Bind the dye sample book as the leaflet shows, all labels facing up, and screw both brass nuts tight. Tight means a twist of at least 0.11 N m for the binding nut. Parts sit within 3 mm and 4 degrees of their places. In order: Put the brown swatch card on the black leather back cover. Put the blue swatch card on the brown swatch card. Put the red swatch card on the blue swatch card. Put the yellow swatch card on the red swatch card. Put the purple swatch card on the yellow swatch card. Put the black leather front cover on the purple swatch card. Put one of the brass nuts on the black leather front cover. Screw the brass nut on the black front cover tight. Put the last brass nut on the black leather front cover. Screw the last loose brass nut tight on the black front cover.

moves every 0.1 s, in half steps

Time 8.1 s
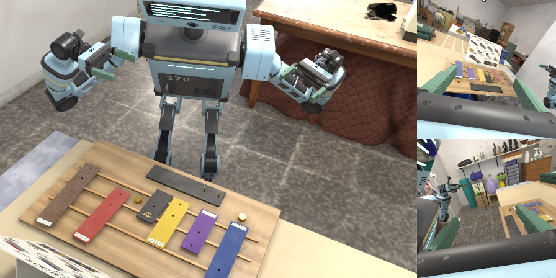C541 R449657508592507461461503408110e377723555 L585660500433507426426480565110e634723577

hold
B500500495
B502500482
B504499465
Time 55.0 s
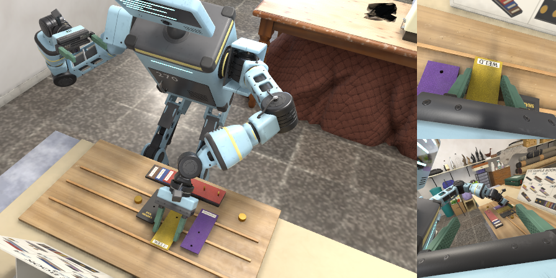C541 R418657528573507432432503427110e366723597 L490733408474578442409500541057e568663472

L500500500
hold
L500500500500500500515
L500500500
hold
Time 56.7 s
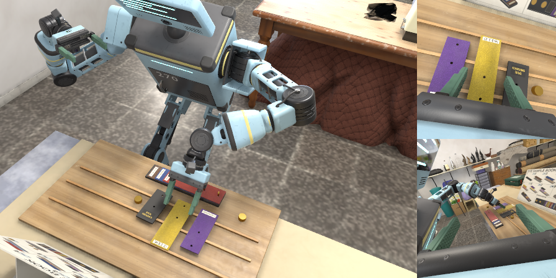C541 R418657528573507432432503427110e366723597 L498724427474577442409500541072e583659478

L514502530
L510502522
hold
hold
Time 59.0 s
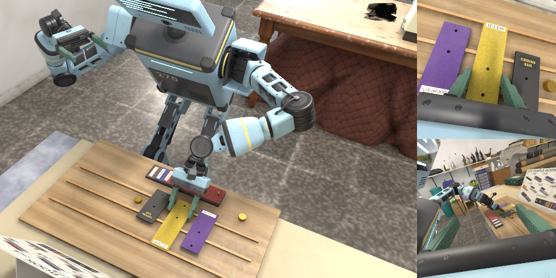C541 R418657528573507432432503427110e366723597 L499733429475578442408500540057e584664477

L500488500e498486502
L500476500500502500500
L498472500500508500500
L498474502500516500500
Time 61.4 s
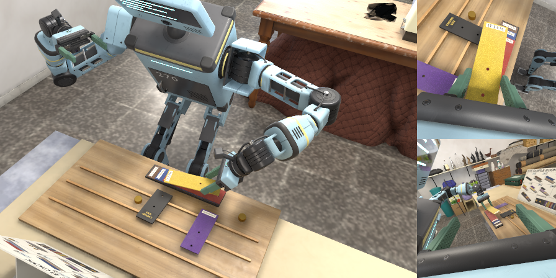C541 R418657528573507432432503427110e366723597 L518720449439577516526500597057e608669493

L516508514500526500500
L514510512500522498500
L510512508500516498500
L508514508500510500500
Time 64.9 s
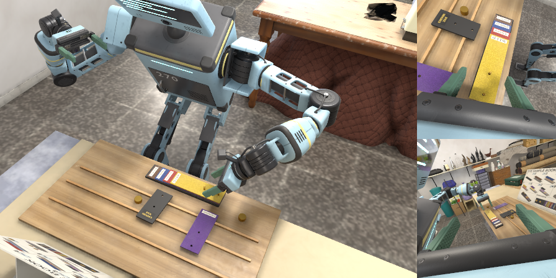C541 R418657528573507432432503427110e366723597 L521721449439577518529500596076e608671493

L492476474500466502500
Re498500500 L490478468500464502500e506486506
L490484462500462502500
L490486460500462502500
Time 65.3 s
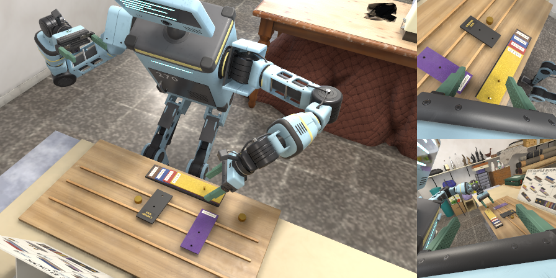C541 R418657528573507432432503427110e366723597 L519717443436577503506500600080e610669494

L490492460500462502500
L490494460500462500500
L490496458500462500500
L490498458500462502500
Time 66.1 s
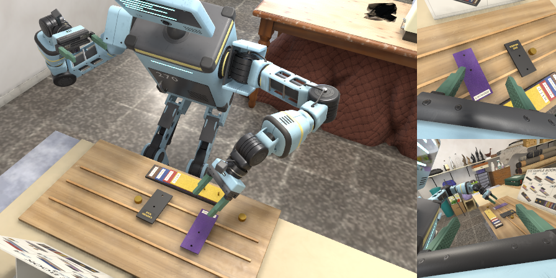C541 R418657528573507432432503427110e366723597 L515716424444575466448500585080e606666491

L492500458500462500500
L494500460498462500500
L494504460498462502500
L494504462500462502500
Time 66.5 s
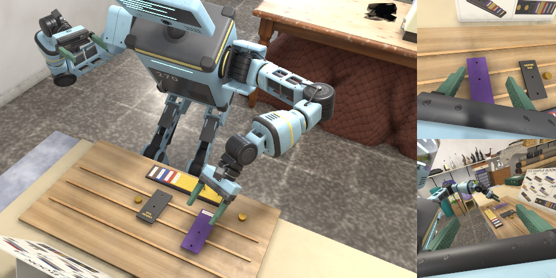C541 R418657528573507432432503427110e366723597 L513716415455574451426500568080e601662487

L496508466500466500500
L496510470500468500500
L498512476500472500500e472492484
L498514482498476500500
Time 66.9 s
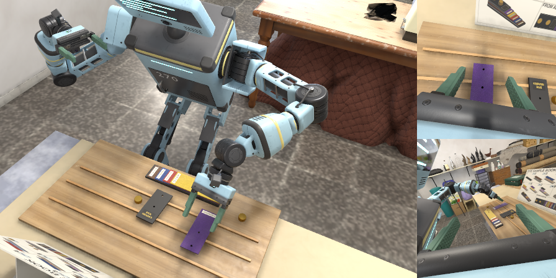C541 R418657528573507432432503427110e366723597 L513718409467574442413500550080e594661483

L502514488498480500500
L500512492500484502500
L500516494
L500518498
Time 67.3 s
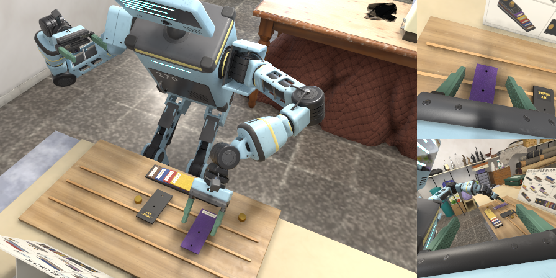C541 R418657528573507432432503427110e366723597 L513721407472574439409500541080e591662481

L500512500
hold
L500502500
hold
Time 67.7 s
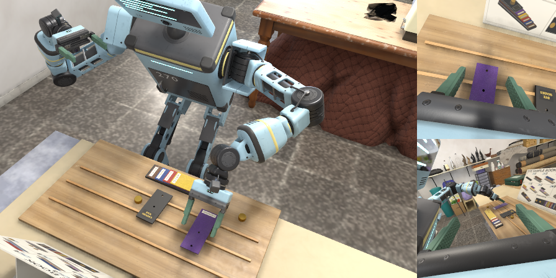C541 R418657528573507432432503427110e366723597 L513722407472574439409500541080e591662481

hold
hold
L498510498500498498494
L494520494
L492528494500500500500
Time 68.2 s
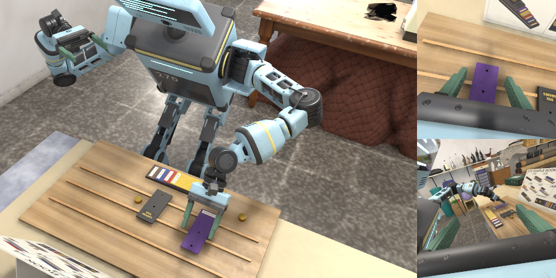C541 R418657528573507432432503427110e366723597 L512725406473574439409501541074e590663480

L494528494
L496526496
L496522498e494504496
L498520500e494502496
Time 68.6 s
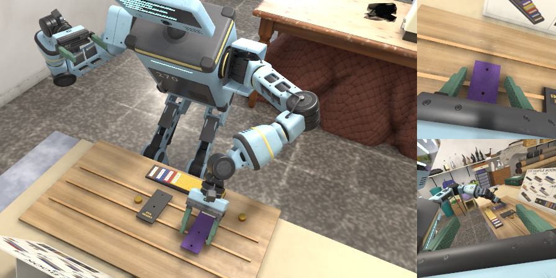C541 R418657528573507432432503427110e366723597 L511731406473574439409500541074e588665479

L500516500e496502498
L502512500
L502508500
hold
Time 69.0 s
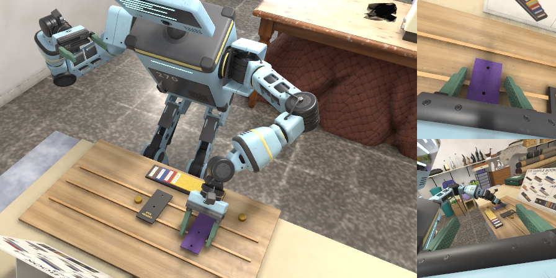C541 R418657528573507432432503427110e366723597 L511733406473574439409500541074e588666479

hold
L500500500500500500460
L500500500500500500460
L500500500500500500460
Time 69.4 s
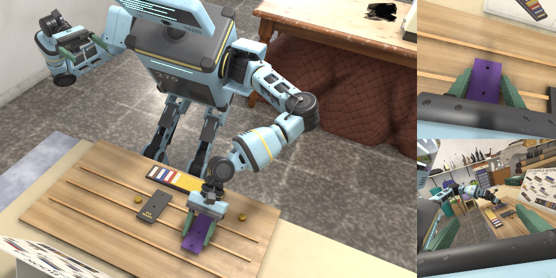C541 R418657528573507432432503427110e366723597 L511733406473574439409500541057e588666479

L500500500500500500490
L500500500500500500490
L500500500500500500490
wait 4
L500488500
L500476500500498500500
L502470500500492500500
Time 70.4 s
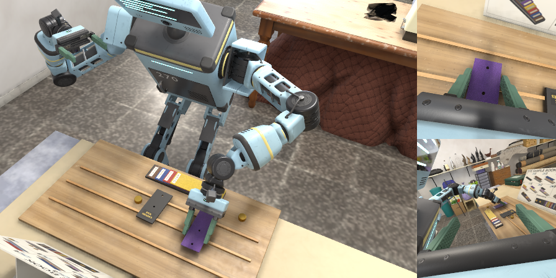C541 R418657528573507432432503427110e366723597 L511730406473574438408500540057e588665479

L502472500500484500500
L504470502500476500500
L506468506500470500500
L508468514500466500500
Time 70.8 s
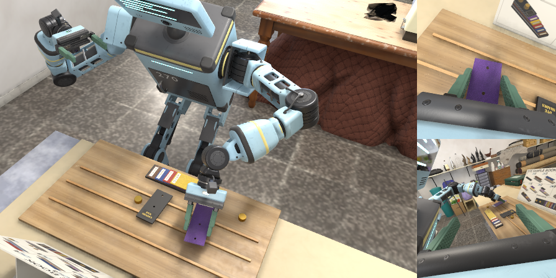C541 R418657528573507432432503427110e366723597 L513723407485574434402500522057e587663479

L510470524500462500500e480474496
L512478532500460498500e480474496
L512486538500460498500
L514496540502462500500
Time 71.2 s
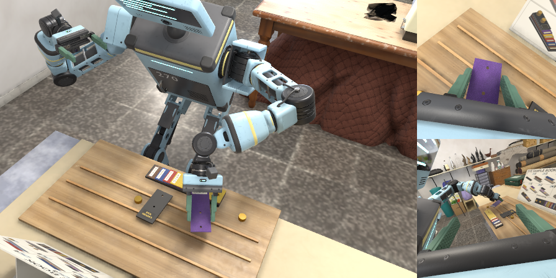C541 R418657528573507432432503427110e366723597 L515719414505573432400500493057e583659478

L516500542502460500500
L514500542500460500500
L512500542500462498500
L514502544502462498500
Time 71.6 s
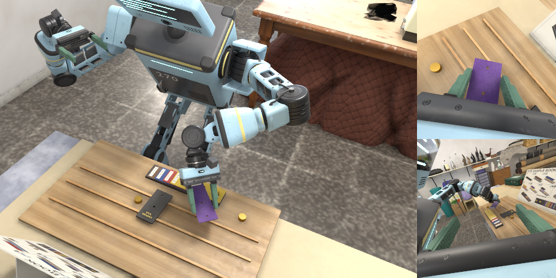C541 R418657528573507432432503427110e366723597 L518719423524574437406500465057e578658476

L514502544502460500500e470494492
L512502544500460500500e470494492
L514500544500462500500e472494494
L514500546502462500500
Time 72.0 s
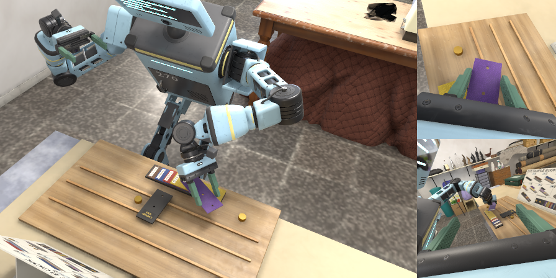C541 R418657528573507432432503427110e366723597 L521719433541574446420500439057e572657475

L514500544502462500500
L510500544500462500500
L510502542500462498500e474492496
L510504538502466498500e476480500
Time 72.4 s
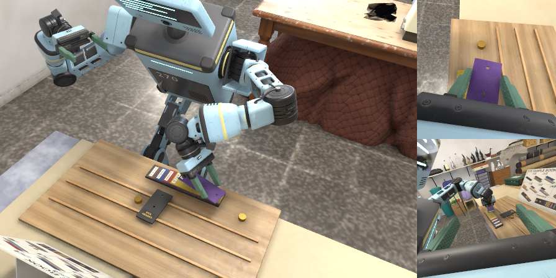C541 R418657528573507432432503427110e366723597 L523719441553574458438500422057e568657474

L510504534502470500500
L508508530500474500500
L504510524500478500500e490498498
L504514520500484500500e486490500
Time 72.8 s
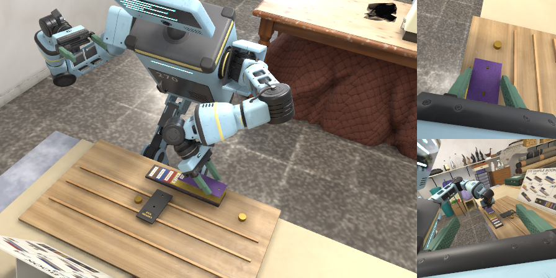C541 R418657528573507432432503427110e366723597 L525721448561574470456500410057e564655473

L502516514500490500500e488492500
L502518508e496498500
L500516502502498500500
L500510500
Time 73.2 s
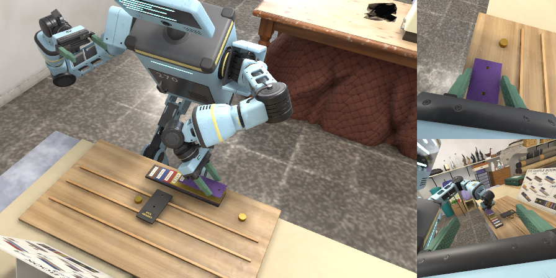C541 R418657528573507432432503427110e366723597 L525724449562574473459501409057e563655473

hold
hold
hold
L500502500
L500504500
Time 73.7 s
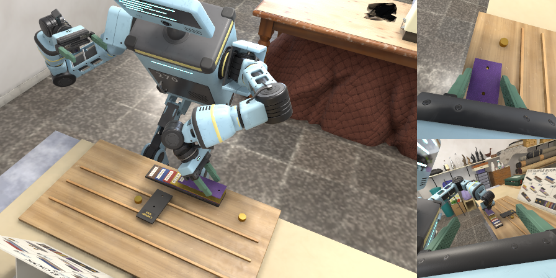C541 R418657528573507432432503427110e366723597 L525725449562574472459501409057e562655473

L500506500
L500506500
L500510500
L500512500
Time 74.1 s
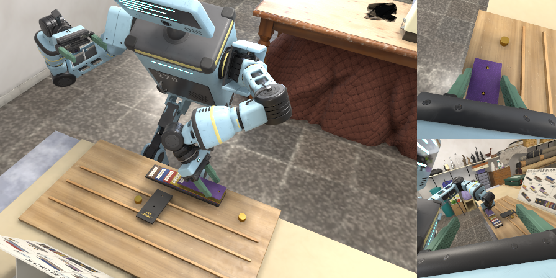C541 R418657528573507432432503427110e366723597 L525727449562574472459501409057e562656473

L500512500
L498512500
L500510500
L500506500
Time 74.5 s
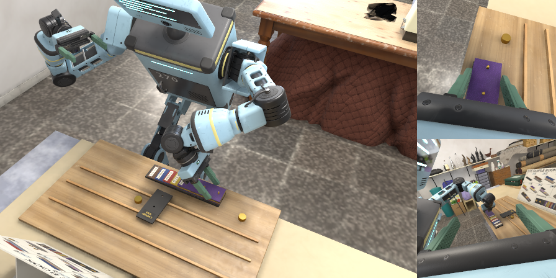C541 R418657528573507432432503427110e366723597 L525729449562574472459501409057e562657472

hold
hold
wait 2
L500498500500500500519
hold
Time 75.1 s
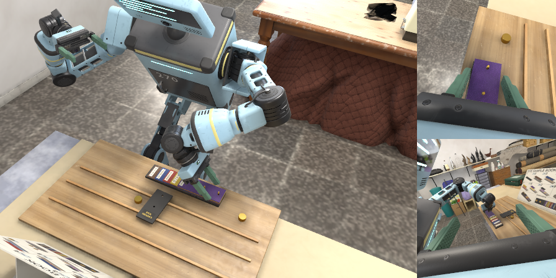C541 R418657528573507432432503427110e366723597 L525729449562574472459501409061e562657472

hold
hold
L500498500
L500486500
L498474500
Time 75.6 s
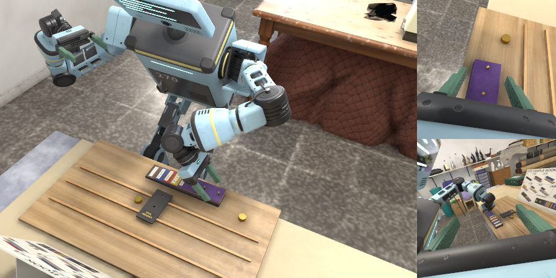C541 R418657528573507432432503427110e366723597 L525728449562574472459501409076e562657472

L496468498500506502500
L492468498500514502500
L486470494500524500500
L480474492500532500504
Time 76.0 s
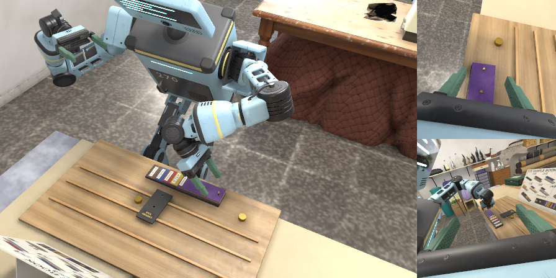C541 R418657528573507432432503427110e366723597 L524722449559574468452500412076e563653474

L474478490500536500500
L470480490500538502500e502482506
L466486490500538502500e500480506
L464488490500538502500
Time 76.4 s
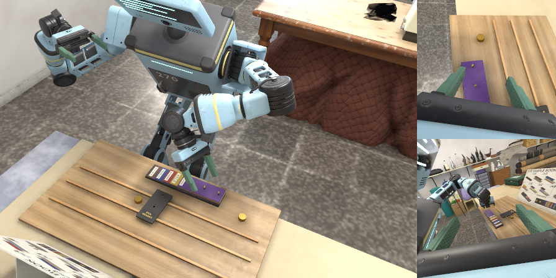C541 R418657528573507432432503427110e366723597 L518717447548575454431500428080e564649475

L462494490502538500500
L460494490502538500500
L460498490500540502500
L462498490500540502500
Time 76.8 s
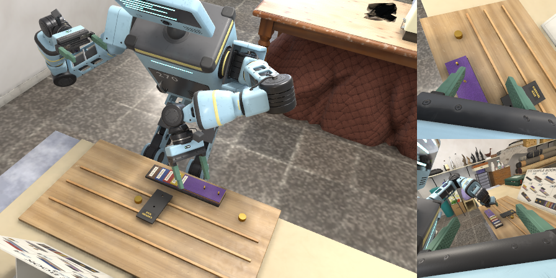C541 R418657528573507432432503427110e366723597 L509716445533575443413501451080e565648475

L462498492502538500500
L460500492502538500500
L458500492500538502500e514520496
L460498492500538502500
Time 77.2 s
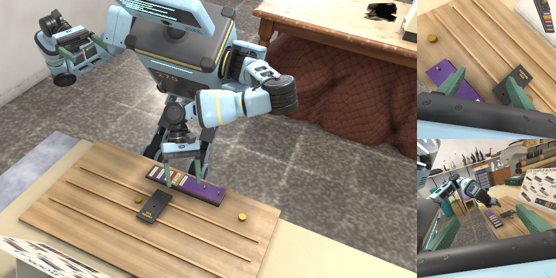C541 R418657528573507432432503427110e366723597 L500715443513576436402500481080e567650475

L460500494502540500500
L460500494502540500500
L460504494500538502500
L462506494500536502500
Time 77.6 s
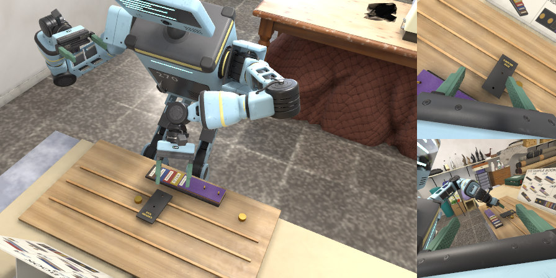C541 R418657528573507432432503427110e366723597 L491716441494577436400500510080e569652475

L466508496502534500500
L470508496502532500500e506500502
L474512498500528500500e506504500
L480512498500524500500e510506500
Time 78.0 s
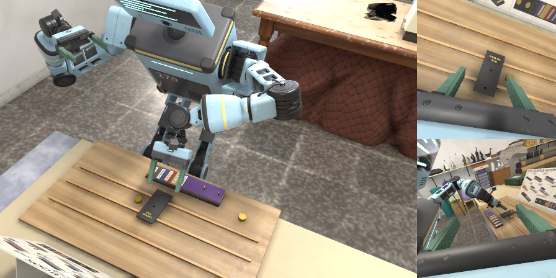C541 R418657528573507432432503427110e366723597 L485718440480577440405501533080e570654475

L488514498500520500500
L492514500500516500500
L494514500500510502500
L498518500
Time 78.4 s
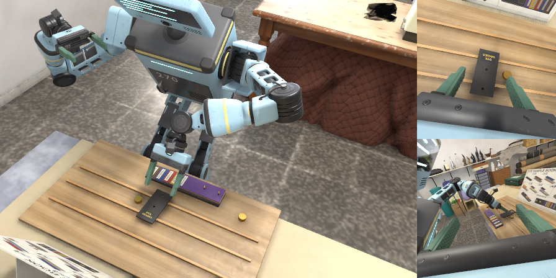C541 R418657528573507432432503427110e366723597 L483720440473577443410501543080e572656475

L500514500
hold
hold
hold
L498510496500500500492
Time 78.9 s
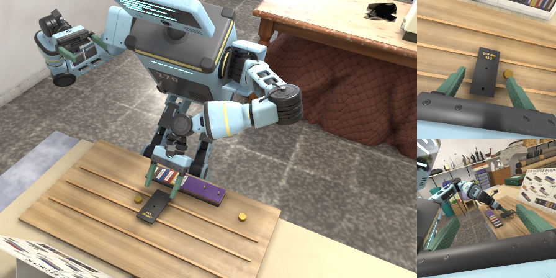C541 R418657528573507432432503427110e366723597 L482722440472577443410500544080e572657474

L496520492
L494528492
L496528492
L498526494
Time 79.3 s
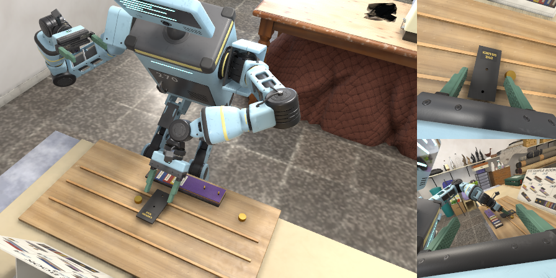C541 R418657528573507432432503427110e366723597 L482727439472577443410500544072e570660473

L498522498500500498500
L498518500e490504496
L500516500e496500500
L500512500
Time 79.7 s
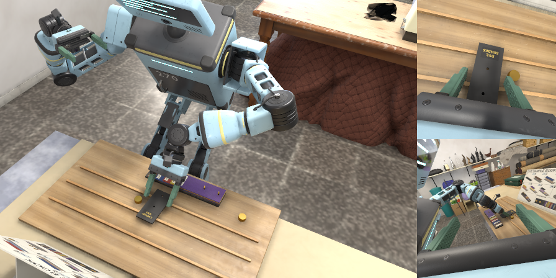C541 R418657528573507432432503427110e366723597 L481731438472577443410501544072e568661473

L502510500502500500460
L498498498500500502460
L500502500500500500460
L498502502500500500460
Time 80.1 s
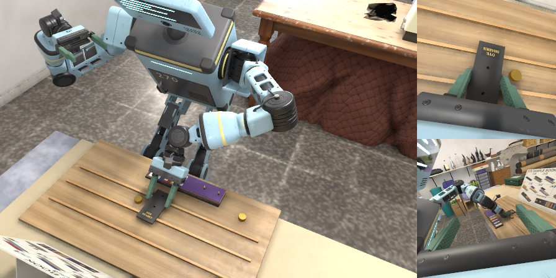C541 R418657528573507432432503427110e366723597 L481733438472577443410500544057e568662473

L498502502500500500490
L500502500500500500490
L500502500500500500490
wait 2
L500490500
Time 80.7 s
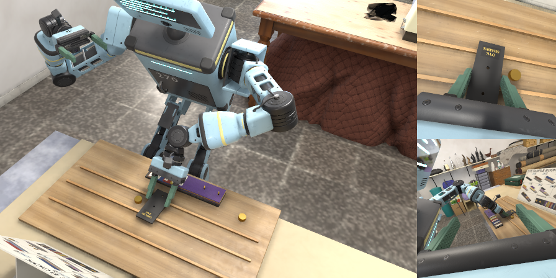C541 R418657528573507432432503427110e366723597 L481733438472577443410500544057e568662473

L500478500
L500470500500506500500
L500470502500514500500
L502466502500524500500
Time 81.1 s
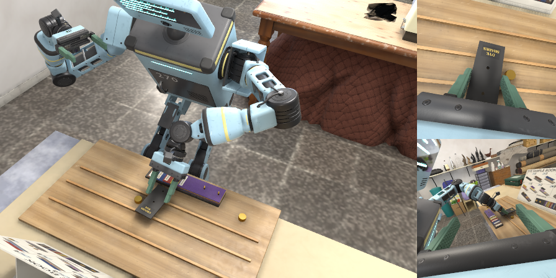C541 R418657528573507432432503427110e366723597 L481726439468578445414500550057e571660474

L506466504500530500500e536480514
L514468506500534500500e550478520
L522472508500538502500e558486524
L532482510500538502500e562508524
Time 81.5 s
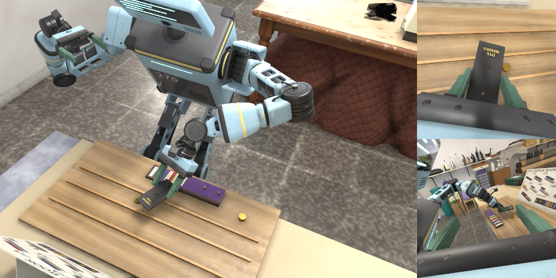C541 R418657528573507432432503427110e366723597 L485720440455577455430500571057e581656478

L534484510500538500500e566520525
L538496512500540500500
L538500510500540500500
L540500512498538500500
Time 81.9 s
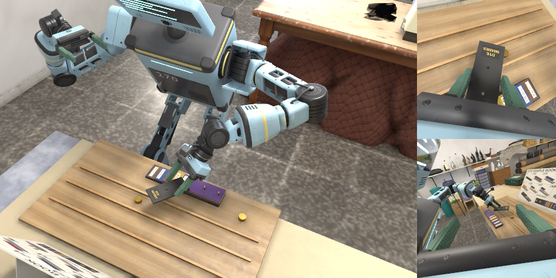C541 R418657528573507432432503427110e366723597 L493719442444578470453500588057e594660483

L540498512498538500500
L540500512500538500500
L542500512500540500500
L542500512500540500500
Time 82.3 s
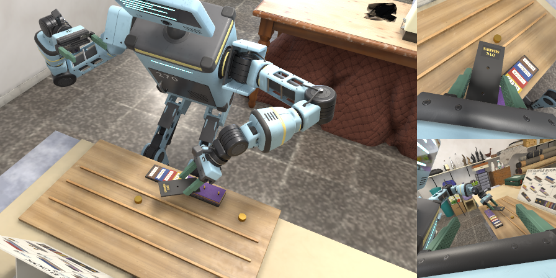C541 R418657528573507432432503427110e366723597 L502719445438577487479500598057e602665488

L542500512500540500500
L540502514500538500500
L542502514498538500500
L542502512498538498500
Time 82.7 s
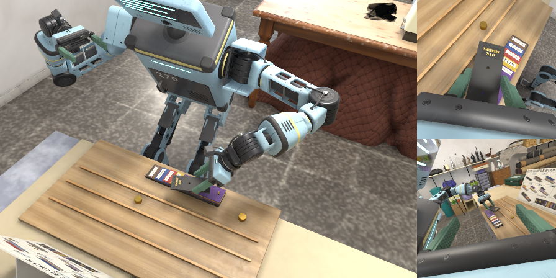C541 R418657528573507432432503427110e366723597 L510719448436577503504500600057e607669492

L540502512500536498500
L536502512500534500500
L532504510500530500500e502500500
L528508508500524500500e498496498
